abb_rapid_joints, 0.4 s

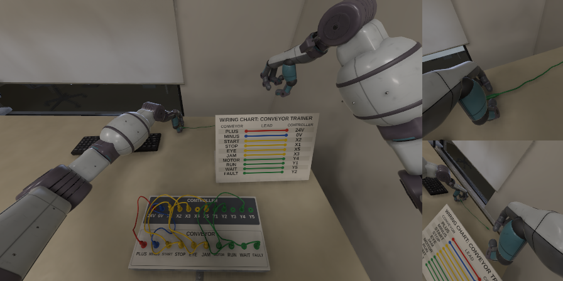R joints 85 44 -30 109 62 -94 15, 751 -228 352, 1 0 -100, 89 45 0, 12, tips 24 35 134, 26 82 136, 9 54 93. L joints 81 29 -51 64 54 -49 30, 960 179 1, 0 -34 -94, -100 0 1, 11, tips 24 -35 133, 26 -80 135, 9 -54 90. Torso joints 415. Base. Head 0 45. Camera 225 0 629, 71 0 -71, 0 -100 0
T_ROB_R: MoveAbsJ [85.3,43.6,-29.9,108.9,62.3,-93.6,15.0], vmax, fine, tool0;
T_ROB_R: g_MoveTo 12.4;
T_ROB_R: Set_thumb [23.8,35.2,133.5];
T_ROB_R: Set_index [25.9,81.6,135.5];
T_ROB_R: Set_middle [8.7,54.4,92.9];
T_ROB_L: MoveAbsJ [80.6,29.4,-50.7,64.2,54.1,-48.9,29.8], vmax, fine, tool0;
T_ROB_L: g_MoveTo 11.3;
T_ROB_L: Set_thumb [24.2,-35.2,133.4];
T_ROB_L: Set_index [26.0,-79.6,135.4];
T_ROB_L: Set_middle [8.9,-54.2,89.7];
Set_torso [414.6];
Set_base [0.0,0.0,0.0];
Set_head [-0.1,45.1];

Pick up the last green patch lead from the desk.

T_ROB_R: g_MoveTo 12.7;
T_ROB_R: Set_thumb [23.9,35.1,132.7];
T_ROB_R: Set_index [26.0,81.5,135.6];
T_ROB_R: Set_middle [8.8,54.4,92.5];
T_ROB_L: MoveAbsJ [80.7,29.5,-50.6,64.5,54.1,-49.1,30.0], vmax, fine, tool0;
T_ROB_L: g_MoveTo 11.9;
T_ROB_L: Set_thumb [24.3,-34.8,133.6];
T_ROB_L: Set_index [25.7,-80.6,135.4];
T_ROB_L: Set_middle [8.9,-54.2,92.7];
Set_base [-0.2,0.1,0.0];
